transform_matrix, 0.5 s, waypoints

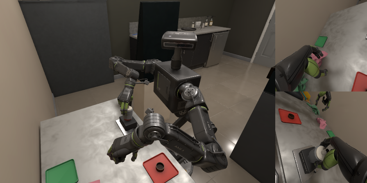R 360 48 944, 8 10 -99, 66 74 13, 52, tips 15 13 124, 24 81 125, 6 80 125, -10 43 56, -22 42 51. L 470 386 999, 0 0 -100, -89 47 0, 50, tips 16 -14 124, 24 -80 125, 6 -80 125, -10 -40 66, -22 -39 60. Base. Camera 542 741 1523, -29 -80 -53, -94 34 -1
right matrix: -0.751 0.655 0.084 0.360 0.661 0.744 0.100 0.048 0.003 0.131 -0.991 0.944; gripper: 0.052; thumb: 0.015 0.013 0.124; index: 0.024 0.081 0.125; middle: 0.006 0.080 0.125; ring: -0.010 0.043 0.056; little: -0.022 0.042 0.051
left matrix: -0.465 -0.885 -0.001 0.470 -0.885 0.465 -0.004 0.386 0.004 -0.001 -1.000 0.999; gripper: 0.050; thumb: 0.016 -0.014 0.124; index: 0.024 -0.080 0.125; middle: 0.006 -0.080 0.125; ring: -0.010 -0.040 0.066; little: -0.022 -0.039 0.060
base: 0.000 0.000 0.000

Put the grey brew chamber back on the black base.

right matrix: -0.751 0.660 0.017 0.364 0.660 0.751 0.016 0.052 -0.002 0.023 -1.000 0.941; gripper: 0.038; thumb: 0.017 0.028 0.122; index: 0.022 0.072 0.124; middle: 0.006 0.075 0.124; little: -0.021 0.042 0.051
left matrix: -0.465 -0.885 -0.001 0.470 -0.885 0.465 -0.004 0.385 0.004 -0.001 -1.000 0.999; gripper: 0.051; middle: 0.006 -0.079 0.125; little: -0.022 -0.040 0.059
